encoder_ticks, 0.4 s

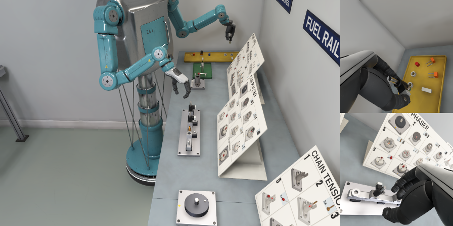R joints 10 23 -28 127 5 -92 35, 399 -170 1024, 0 0 -100, 100 0 0, 37, tips 15 21 124, 21 73 125, 4 73 125. L joints -7 30 39 111 2 -96 49, 279 616 1037, 1 -1 -100, -16 -99 1, 20, tips 15 -21 124, 15 -68 125, 6 -44 63. Torso joints 472. Base. Camera 1037 -1072 1704, -51 63 -58, 80 59 -6
2167,2309,1733,3498,2105,1005,2450,37,15,21,124,21,73,125,4,73,125,1972,2384,2490,3312,2073,951,2605,20,15,-21,124,15,-68,125,6,-44,63,472,0,0,2048

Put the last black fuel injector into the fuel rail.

2167,2309,1732,3499,2104,1005,2450,37,16,21,124,21,73,125,4,73,125,1892,2371,2516,3387,2199,1022,2471,5,17,-40,120,17,-51,120,6,-44,62,472,0,0,2048
